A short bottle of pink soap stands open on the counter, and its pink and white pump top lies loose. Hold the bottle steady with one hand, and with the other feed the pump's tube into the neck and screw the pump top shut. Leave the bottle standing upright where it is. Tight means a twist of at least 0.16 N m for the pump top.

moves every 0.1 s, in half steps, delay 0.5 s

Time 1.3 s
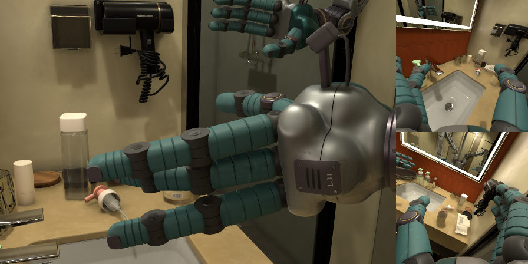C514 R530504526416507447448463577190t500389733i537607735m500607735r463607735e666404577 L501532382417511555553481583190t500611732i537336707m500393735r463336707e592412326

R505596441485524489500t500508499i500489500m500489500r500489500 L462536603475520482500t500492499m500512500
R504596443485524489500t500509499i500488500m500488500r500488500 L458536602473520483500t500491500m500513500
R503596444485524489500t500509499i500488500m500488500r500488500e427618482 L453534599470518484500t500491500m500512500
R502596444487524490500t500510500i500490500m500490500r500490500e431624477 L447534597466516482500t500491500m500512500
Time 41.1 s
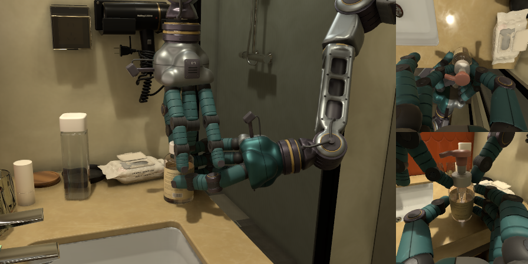C514 R494586489402518497497500600065t500452731i537544734m500545734r463545734e614487557 L493567487499600499471501596039t500535731i537373731m500468733r463357724e588421470

L503496499500538500500i500501501r500506503
L500496500500538500500
L501496498500538500500
L503496499501538498500r500504501
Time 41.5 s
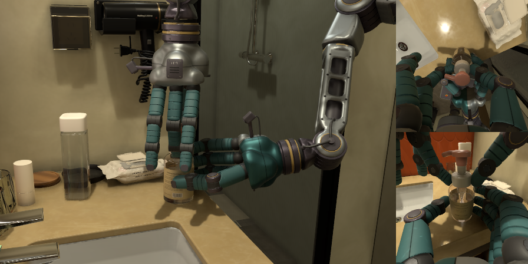C514 R494586489402518497497500600065t500452731i537544734m500545734r463545734e614486557 L492567487500600499517501599039t500535731i537375732m500468733r463360725e585419465

L503496499501538498500
L503496499500538500500r500505502
L503496499502538501500r500505502
L504496500502540501500
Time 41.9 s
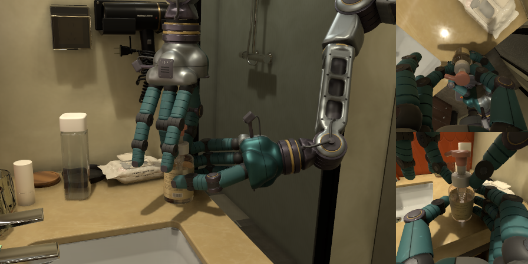C514 R494586489402518497497500600065t500452731i537544734m500545734r463545734e614487557 L492568487499600499543501590039t500535731i537376732m500468733r463367729e583417462

L503496499500540500500e488510492
L503496499500540500500
R502496501500500500500 L503496499500492500500
hold
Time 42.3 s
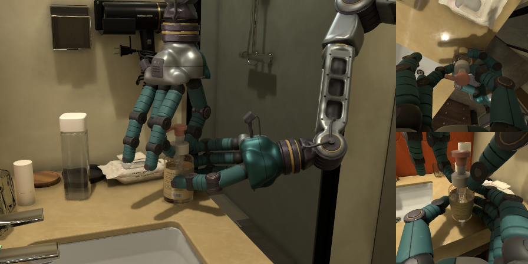C514 R494586489402518497497500600065t500452731i537544734m500545734r463545734e614487557 L492568487500600499565500576039t500535731i537376733m500468734r463372730e582417459

R500496500
hold
hold
R500496500
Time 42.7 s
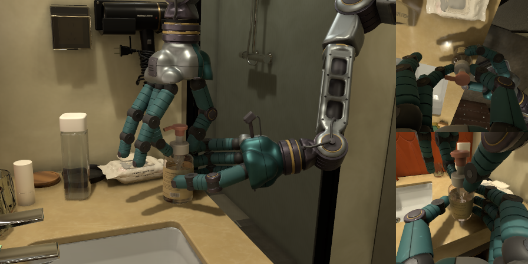C514 R495586489402518498498500600064t500451732i537543734m500544734r463544733e614487557 L492567487499600500583501556039t500535731i537376733m500468733r463376732e581416457

hold
hold
hold
hold
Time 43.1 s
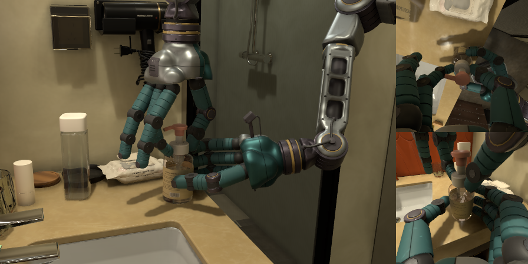C514 R495586489402518498498500600064t500452731i537544734m500544734r463544734e614487557 L492567487499600500577501564039t500535731i537376733m500468733r463376732e581416458

hold
hold
hold
hold
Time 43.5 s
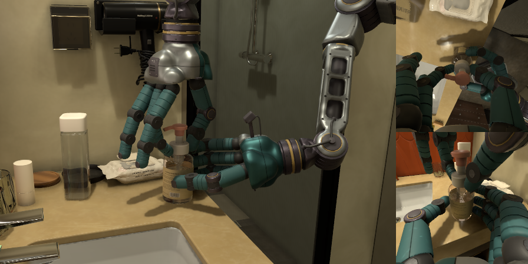C514 R495586489402518498498500600064t500452731i537544734m500544734r463544734e614486557 L492567487499600500577501564039t500535731i537376733m500468733r463376732e581416458

hold
hold
hold
hold
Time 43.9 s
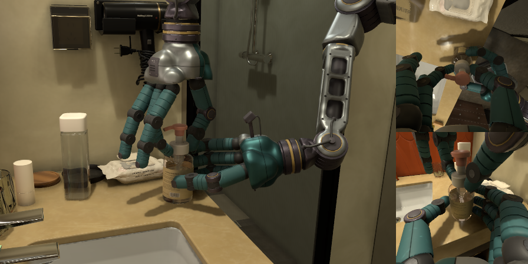C514 R495586489402518498498500600064t500452731i537544734m500544734r463544734e614486557 L492567487499600500577501564039t500535731i537376733m500468733r463376732e581416458

hold
hold
Lt500482494m500529490
hold
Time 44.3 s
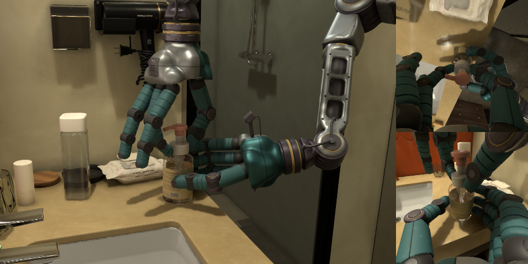C514 R495586489402518498498500600064t500452731i537544734m500544734r463544734e614486557 L492567487499600500577501564039t500535731i537376733m500468733r463376732e581416458

hold
hold
hold
hold
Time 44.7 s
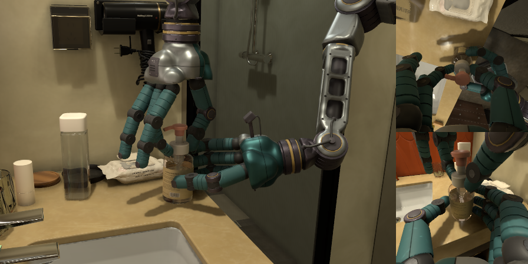C514 R495586489402518498498500600064t500452731i537544734m500544734r463544734e614486557 L492567487499600500577501564039t500535731i537376733m500468733r463376732e581416458

hold
hold
L503496499500504500500
L503496499500506500500
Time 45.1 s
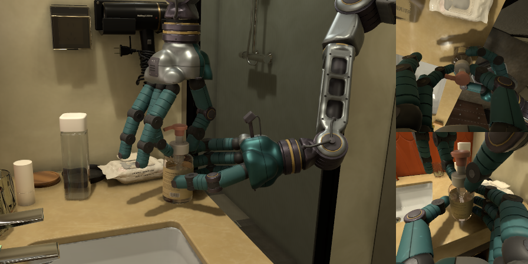C514 R495586489402518498498500600064t500452731i537544734m500544734r463544734e614486557 L492567487499600500577501564039t500535731i537376733m500468734r463376732e581416458

L503496499502508501500
L503496499503508499500
L503496499501508498500
L503498499500506500500
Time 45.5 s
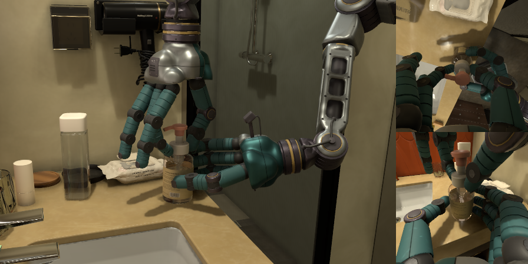C514 R495586489402518498498500600064t500452731i537544734m500544734r463544734e614486557 L492567487499600500577501564039t500535731i537376733m500468734r463376732e581416458

L504498500500506500500
L504496500
hold
hold
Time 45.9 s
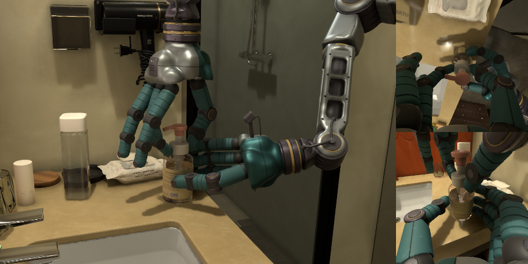C514 R495586489402518498498500600064t500452731i537544734m500544734r463544734e614487557 L492567487499600500580501560039t500535731i537376733m500468734r463376732e581415457

hold
hold
hold
hold
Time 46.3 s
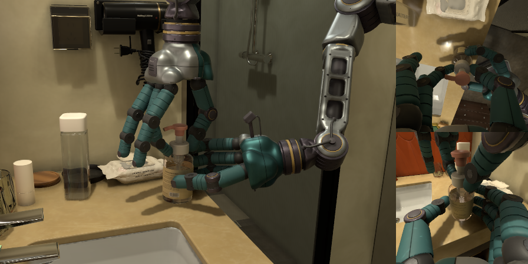C514 R495586489402518499499500600064t500452731i537544734m500544734r463544734e614487556 L492567487499600500581501558039t500535731i537376733m500468734r463376732e581415457

hold
hold
hold
hold
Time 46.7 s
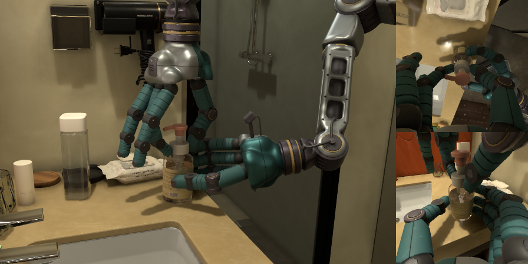C514 R495586489402518499499500600064t500452731i537544734m500544734r463544734e614487556 L492567487499600500581501558039t500535731i537376733m500468734r463376732e581415457

hold
hold
hold
hold
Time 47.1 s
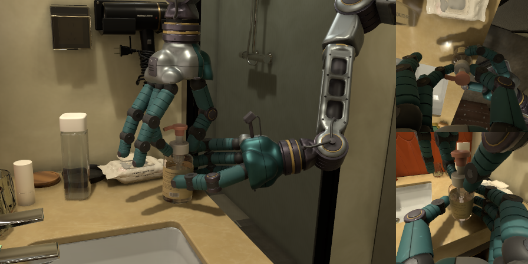C514 R495586489402518499499500600064t500452731i537544734m500544734r463544734e614487556 L492567487499600500581501558039t500535731i537376733m500468734r463376732e581415457

hold
hold
hold
hold
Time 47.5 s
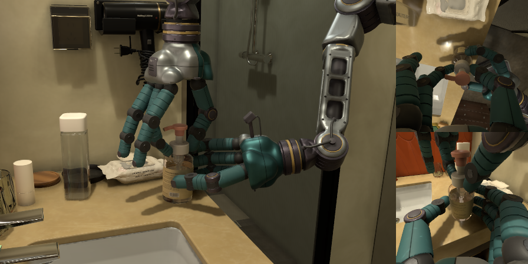C514 R495586489402518499499500600064t500452731i537544734m500544734r463544734e614487556 L492567487499600500581501558039t500535731i537376733m500468734r463376732e581415457

hold
Lt500491497m500515495
Lt500499500m500501500
L503496499t500501500m500499500
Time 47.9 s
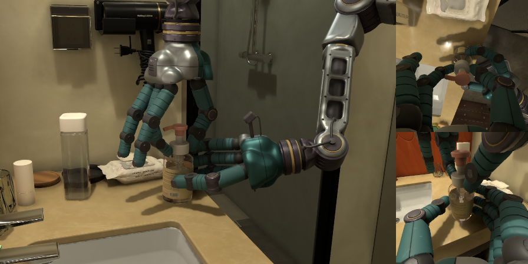C514 R495586489402518499499500600064t500452731i537544734m500544734r463544734e614487556 L492567487499600500581501558039t500535731i537376733m500468734r463376732e581415457

Lt500502500m500499500
Lt500502500m500499500
Lt500503500m500499500
Lt500509500i500483491m500491500r500483492
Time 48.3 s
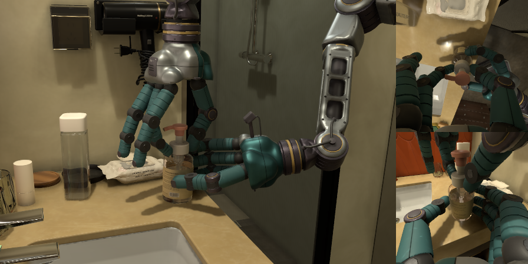C514 R495586489402518499499500600064t500452731i537544734m500544734r463544734e614487556 L492567487499600500581501558039t500536731i537376733m500468734r463376732e581415457

Lt500514500i500478488m500483500r500474485
Lt500518500i500474484m500481500r500474485
Lt500519500i500479486m500482500r500479485
Lt500519500i500484488m500484500r500486489
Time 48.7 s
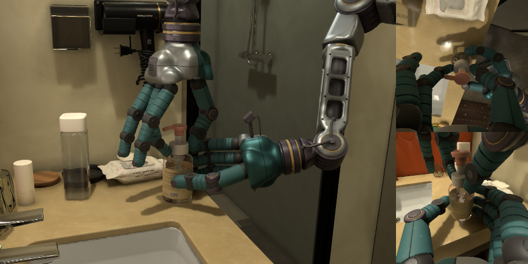C514 R494586489402518498498500600064t500452731i537544734m500544734r463544734e614487557 L493567487499600500582501557045t500538731i537376733m500465734r463376732e581415457

Lt500517500i500489491m500485500
hold
Li500496497r500494494
Lr500494494
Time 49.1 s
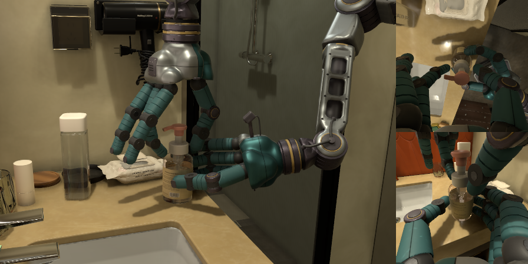C514 R494586489402518498498500600064t500452731i537544734m500544734r463544734e614486557 L493567487499600500582500557072t500550732i537355721m500450734r463352719e581415457

Lr500496496
Rt500518496i500492499m500492498r500492499 Lr500496497
R503496499t500504499i500503500m500502500r500503500 L503494499
Rt500488500i500514500m500514500r500514500 L503490499r500494494
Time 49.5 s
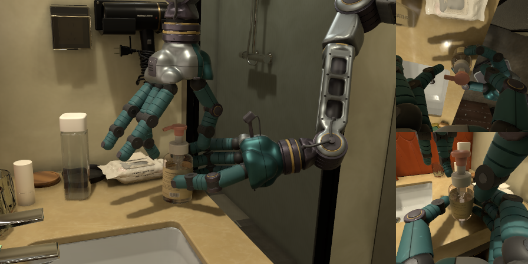C514 R494586489402518498498500600064t500452731i537544734m500544734r463544734e614486557 L493567487499600500582500557111t500570732i537338708m500431734r463342713e581415457

Rt500483500i500516500m500515500r500516500 L503486499r500494494
R504496500t500482500i500515500m500515500r500515500 L503474499r500494494
R506496501t500490500i500508500m500508500 L503460499r500496497
R518494499r500503500 L501440498
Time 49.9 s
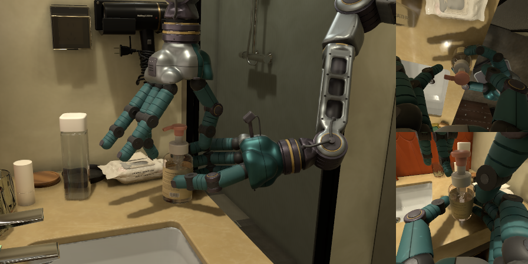C514 R494586489402518498498500600064t500452731i537544734m500544734r463544734e614486557 L493567487499600500582500557114t500572732i537336707m500430734r463344714e581415456

R533490500 L503424497r500494494
R555486501 L510410492
R572484502 L521398483
R582482502e523500530 L526404477
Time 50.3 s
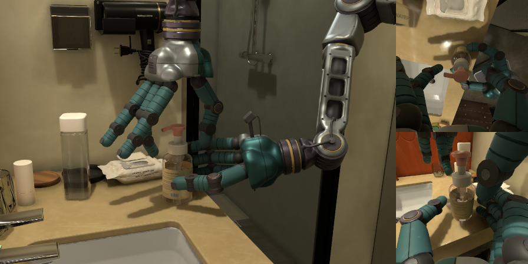C514 R495586489402518498498500600093t500438732i537560734m500559735r463560734e614487557 L493565487499600500582500557114t500572732i537336707m500430734r463343713e581414456

R585482501 L523424479
R575484503 L516454485
R558486502 L507478494
R537492501
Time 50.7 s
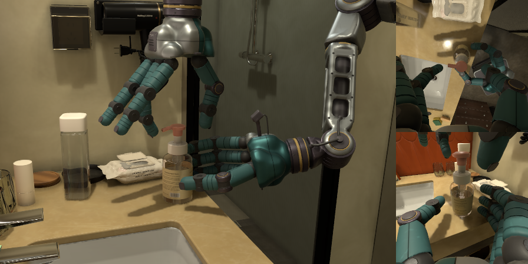C514 R500585489402518498498500600100t500434731i537563734m500563734r463563734e615485559 L493552487499600501582501557114t500572732i537336707m500430734r463338708e585406454

L501500498
R504496500
hold
hold
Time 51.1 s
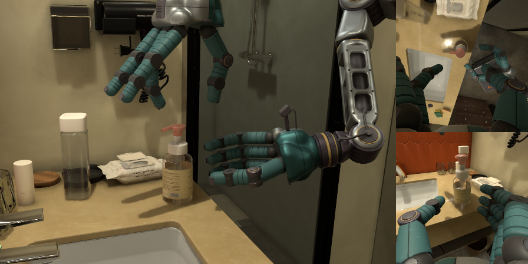C514 R517582490402519498498500600100t500434731i537563734m500563734r463563734e620483565 L497537483498600501582501557114t500573732i537336707m500430734r463336707e592395449

hold
hold
R501498498
hold
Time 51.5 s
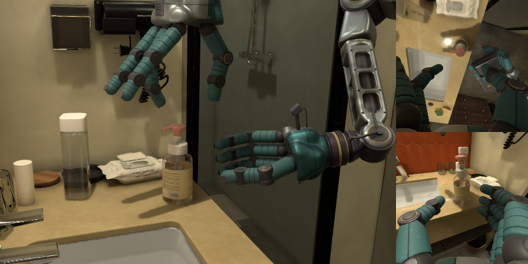C514 R521581490402518498498500600100t500434731i537563734m500563734r463563734e621483566 L497536483499600500582501557114t500573732i537336707m500430734r463336707e591395449

hold
R501496498
hold
hold
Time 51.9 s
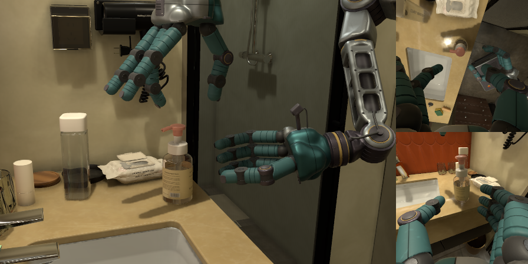C514 R522581490402518498498500600100t500434731i537563734m500563734r463563734e621484566 L497536483499600500582500557114t500573732i537336707m500430734r463336707e591395449

hold
hold
hold
hold
